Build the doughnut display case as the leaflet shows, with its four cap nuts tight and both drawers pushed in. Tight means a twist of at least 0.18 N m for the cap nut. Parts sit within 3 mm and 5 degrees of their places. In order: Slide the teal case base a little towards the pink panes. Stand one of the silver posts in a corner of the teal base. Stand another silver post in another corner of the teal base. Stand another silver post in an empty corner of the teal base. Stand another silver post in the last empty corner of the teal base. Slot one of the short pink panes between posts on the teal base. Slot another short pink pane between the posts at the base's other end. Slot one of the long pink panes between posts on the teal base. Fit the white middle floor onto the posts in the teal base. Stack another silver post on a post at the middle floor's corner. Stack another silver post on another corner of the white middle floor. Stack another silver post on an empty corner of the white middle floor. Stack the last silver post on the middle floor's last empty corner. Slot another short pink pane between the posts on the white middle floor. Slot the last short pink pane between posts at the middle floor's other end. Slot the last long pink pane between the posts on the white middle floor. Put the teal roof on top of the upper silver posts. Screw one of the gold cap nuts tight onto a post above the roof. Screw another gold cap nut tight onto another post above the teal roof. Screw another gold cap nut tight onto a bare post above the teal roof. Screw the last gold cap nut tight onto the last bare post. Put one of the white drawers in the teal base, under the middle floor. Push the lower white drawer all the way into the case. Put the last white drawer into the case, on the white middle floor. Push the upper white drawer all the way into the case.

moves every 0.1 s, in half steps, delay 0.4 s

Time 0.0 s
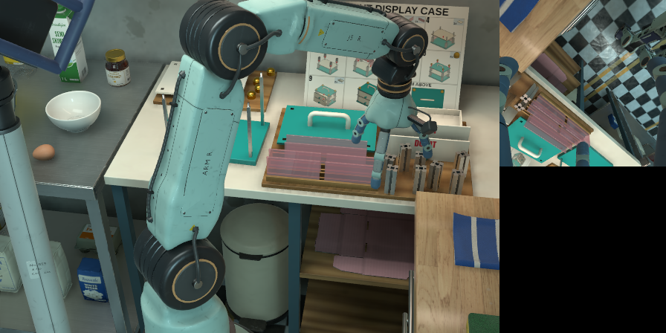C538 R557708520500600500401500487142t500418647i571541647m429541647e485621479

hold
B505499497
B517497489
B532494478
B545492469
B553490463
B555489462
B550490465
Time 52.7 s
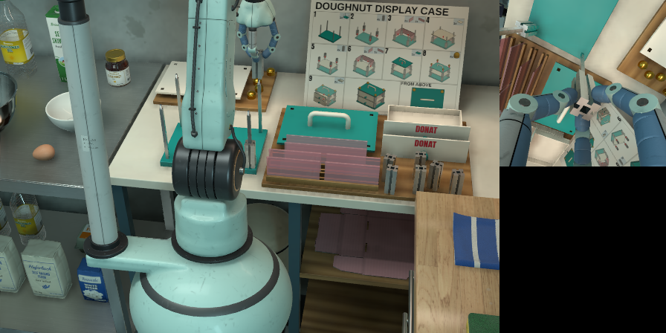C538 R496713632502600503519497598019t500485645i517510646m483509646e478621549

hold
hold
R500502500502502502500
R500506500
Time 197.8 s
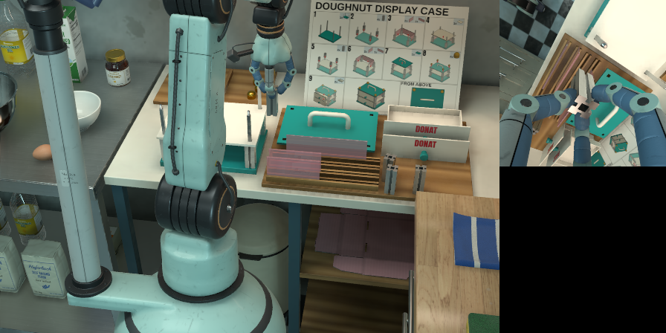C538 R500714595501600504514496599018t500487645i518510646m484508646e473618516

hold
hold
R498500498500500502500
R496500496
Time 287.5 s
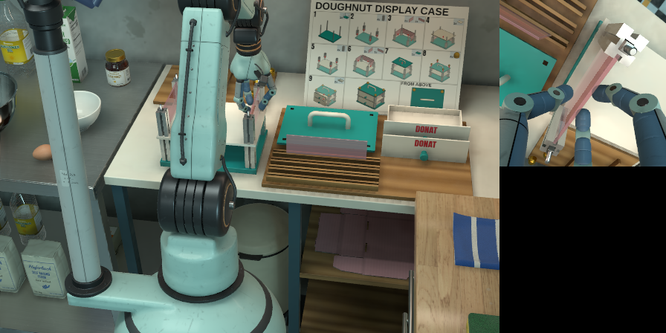C538 R492737614503600500402503517024t500479647i517511646m483510646e476629540

R520466495500520502500
R528488492500532502500
R531500490500536502500
R533502490500536500500
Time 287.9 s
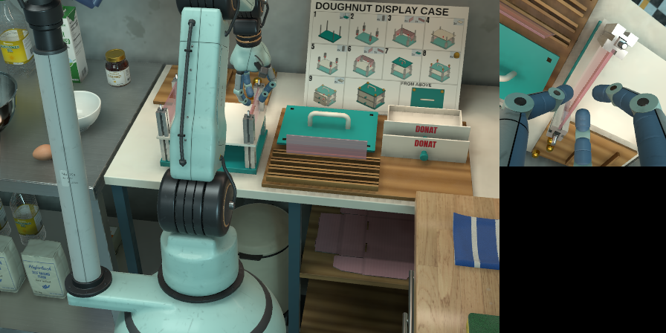C538 R493728614504600501402503519025t500480647i518511647m483510646e476627536

R534504492500536500500
R534506492500538502500
R533504490500538502500
R533504490500536500500
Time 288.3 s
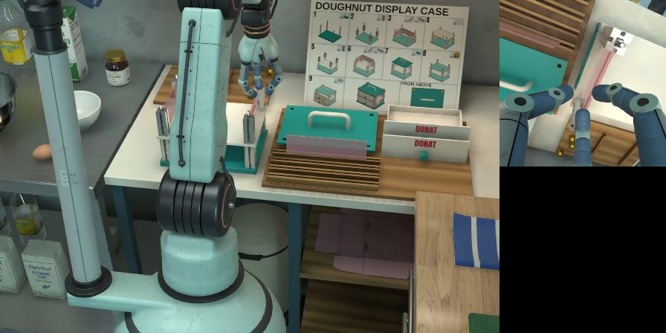C538 R499725612502600501409502541025t500480647i518511647m483510646e478626535

R531504490500536500500
R534504492500536500500
R534502492500536502500
R534504492500538502500
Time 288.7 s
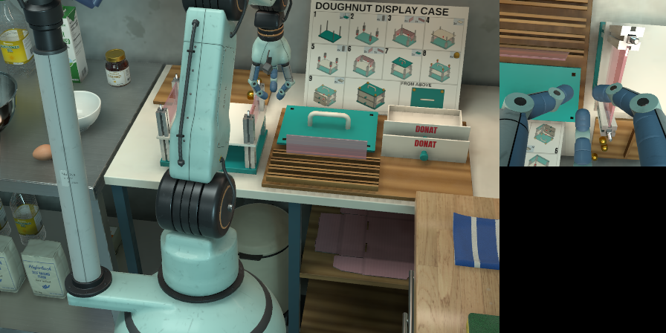C538 R506726610501600500424501565025t500480647i518511647m483510646e480627535

R533506490500538500500
R533506490500536500500
R535512490502536500500
R537520490502536500500
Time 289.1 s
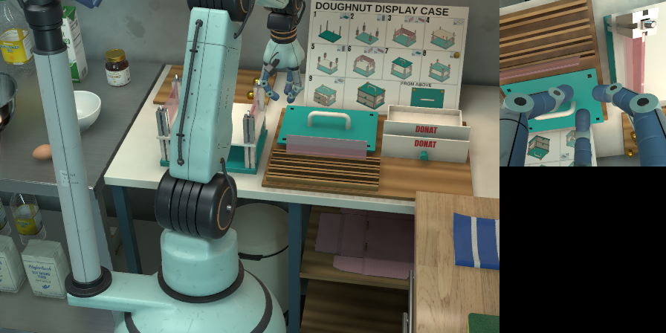C538 R513727608500600500445500583025t500480647i518511647m483510646e483627535

R539526489500536500500
R541532489500536500500
R544534491500536500500
R544534491500536500500
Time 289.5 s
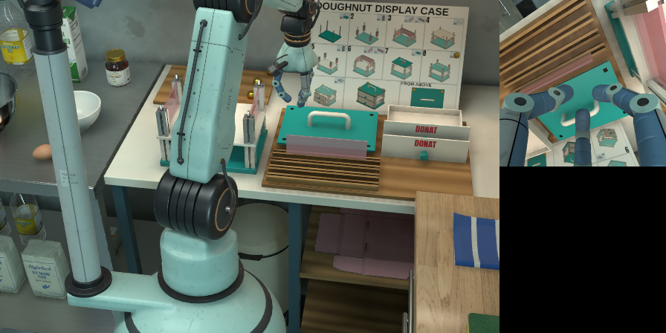C538 R521729606500600501470499595025t500480647i518511647m483510646e486628536

R543536489500538500500
R537540490500536498500
R524548492500522498500
R514552497500510500500
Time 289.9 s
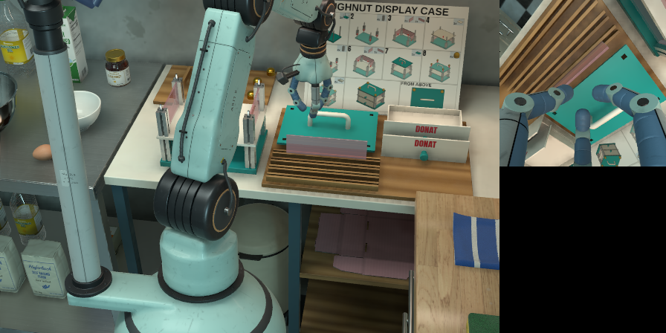C538 R530736604500600500497500600025t500480647i518511647m483510646e491631539

R506548500
R500536500
R498524500
R498516498
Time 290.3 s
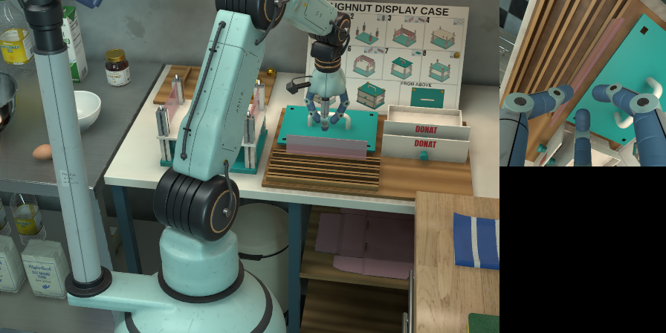C538 R536745602500600500518500598025t500480647i518511647m483510646e496636542

R500518498
R500522500
R502518500
R500510500
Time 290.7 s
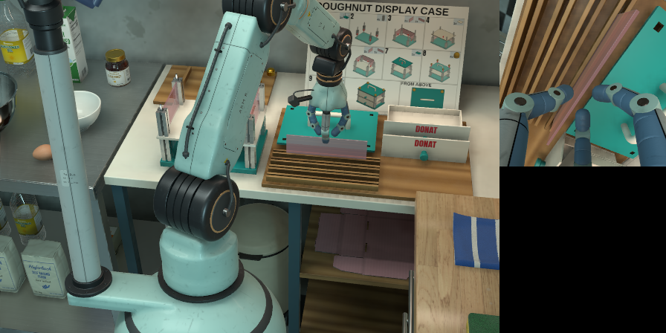C538 R537752602500600500518500598025t500480647i518511647m483510646e497638545

R500504500
hold
Rt500506500i496497500m503498500
hold
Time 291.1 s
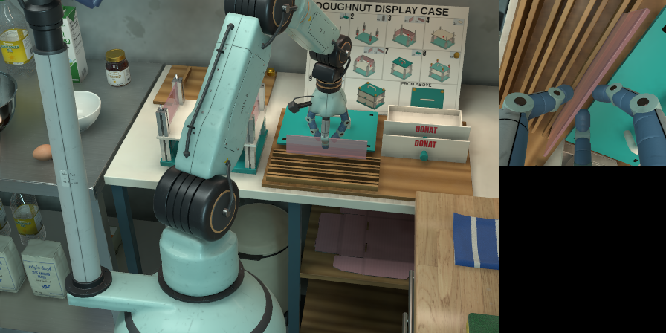C538 R537756602500600500518500598025t500480647i518511647m483510646e498639546

Rt500506500i496497500m504498500
Rt500506500i496497500m504498500
Rt500505500i496498500m504498500
Rt500506500i495498500m504498500
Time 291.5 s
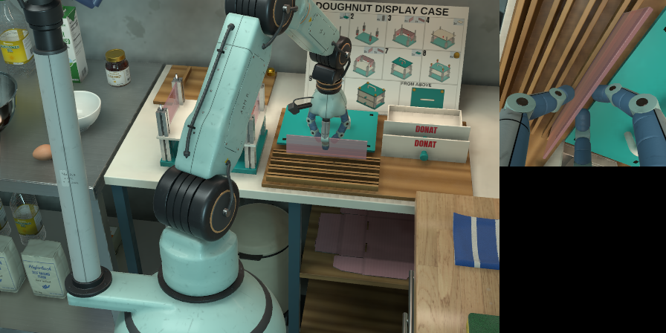C538 R537757602500600500518500598018t500484647i515509647m484509646e498639546

Rt500501499i495497499m504498500
Rt500500499i495496499m499500500
Ri495496499m499500500
Ri495496500
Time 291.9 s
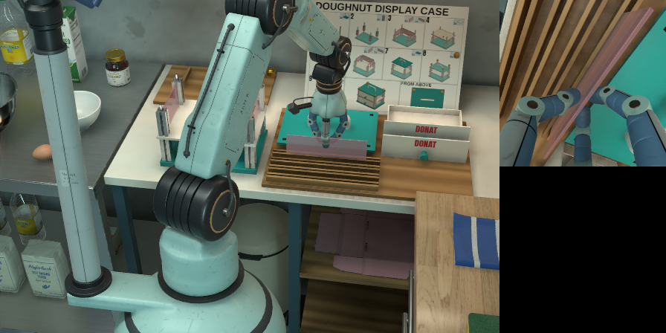C538 R537756602500600500518500598009t500489647i511507647m488507647e498639546

Rt500511494i489493492m512493493
Rt500521488i478487482m524486483
Rt500527482i472482472m529482475
R500498500i474482475m525484479
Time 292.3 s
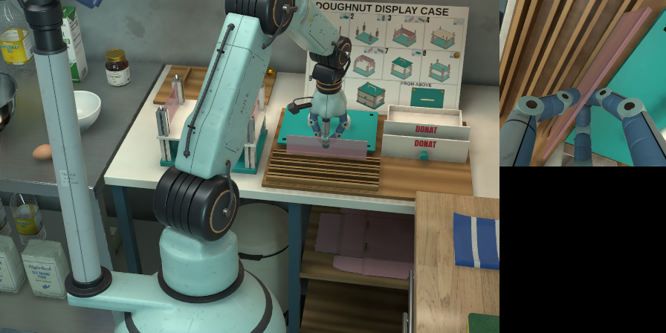C538 R537756602500600500518500598007t500488647i508505648m488507647e498639546

R500484500
R500466500t500524484m526484478
R500444500
R500426502
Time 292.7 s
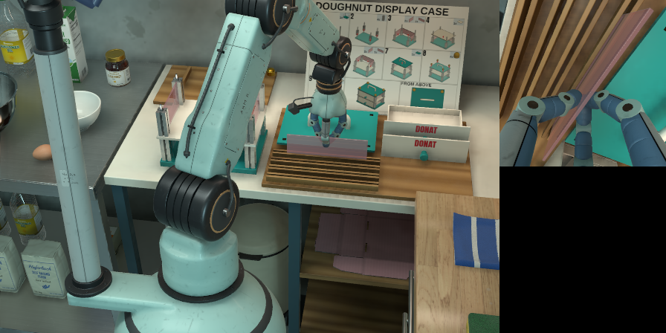C538 R537756602500600500518500598000t500491646i505505645m494505644e498639546

R496422502
R492424505
R491422509i475481476
R489424511
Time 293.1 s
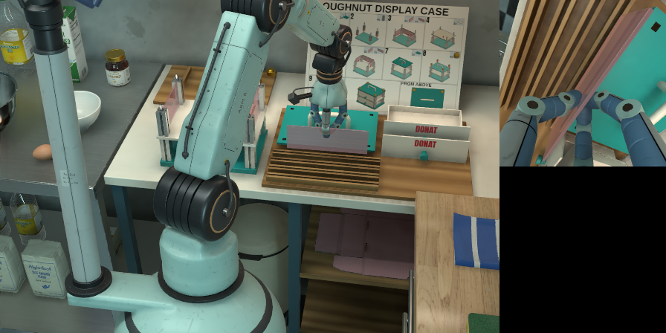C538 R537745602500600501518499598000t500491646i505505645m494505644e496635542

R487424511
R487426511
R481432513
R473442516
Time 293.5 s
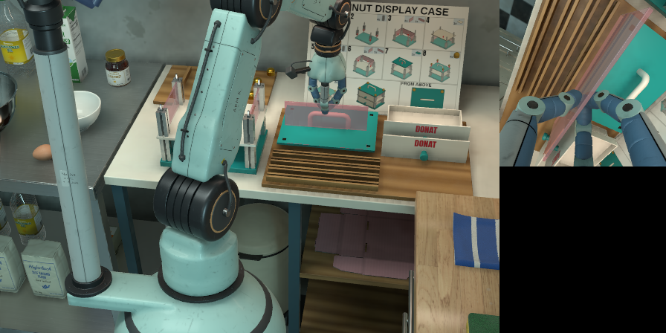C538 R535729603500600501518499598000t500491646i505505645m494505644e491630537

R461460523
R448478529
R438492534
R432496535i476480476
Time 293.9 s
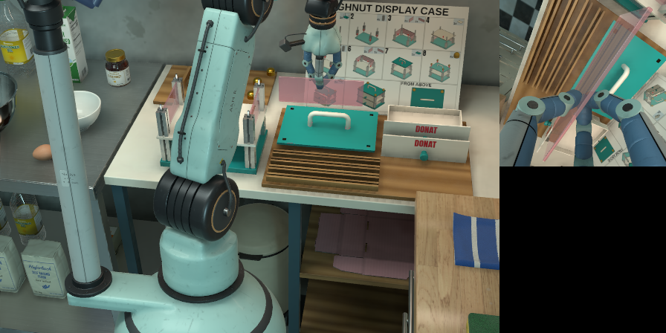C538 R531714606500600500518500598000t500491646i505504645m495505644e488628534

R430498535t499524484i473483475
R430498535t499524484
R430500535t499524484
R432500535t499524484
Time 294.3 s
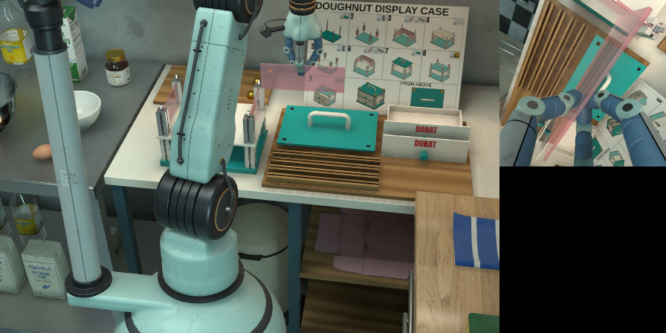C538 R518711613500600500518500598000t500491646i505504645m495505644e484628536

R430502533
R428504531
R428504527
R425506525
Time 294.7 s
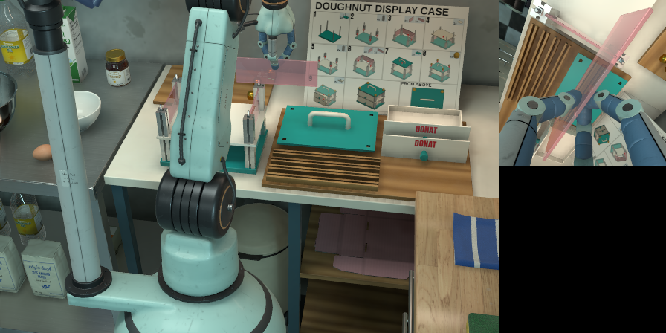C538 R503711621500600500518500598000t500491646i505505645m495505644e480629539

R425508523500498500500
R427510521
R433508518
R443506518
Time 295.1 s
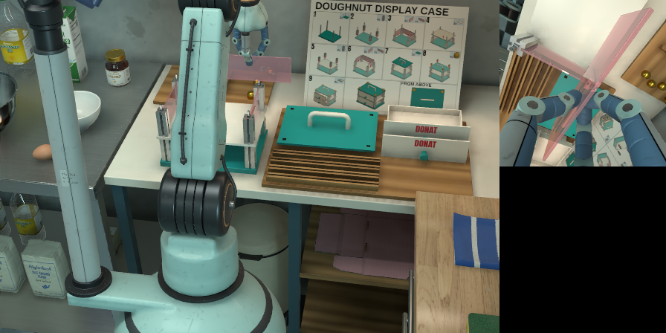C538 R487712627500600500518500598000t500491646i505505645m495505644e475631543

R457506515
R471504510
R484500503
R496500500
